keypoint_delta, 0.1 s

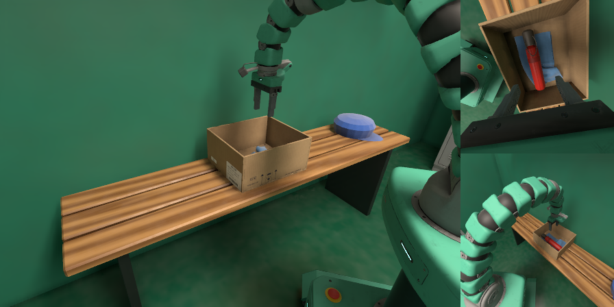R 121 304 875, -1 100 1, -49 -1 87, 72. Camera 542, 1 48 88, 100 -1 0

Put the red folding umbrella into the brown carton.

R499490500502498499502500499
